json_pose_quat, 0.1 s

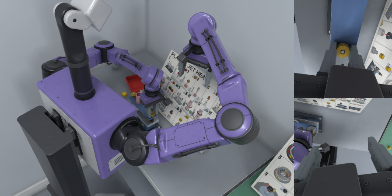R 400 -181 383, 0 0 -100, 19 -98 0, 94. L 333 -33 132, 0 0 -100, 97 -23 0, 26. Base. Camera -257 -594 1014, 51 51 -70, 71 -71 0
{"right": {"position": [0.400, -0.181, 0.383], "rotation": [0.001, -0.995, -0.095, -0.001], "gripper": 0.094}, "left": {"position": [0.333, -0.033, 0.132], "rotation": [0.001, 0.785, 0.619, 0.000], "gripper": 0.026}, "base": [0.000, 0.000, 0.000]}

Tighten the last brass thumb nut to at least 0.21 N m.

{"left": {"position": [0.334, -0.033, 0.132], "rotation": [0.001, 0.792, 0.611, 0.001], "gripper": 0.000}}
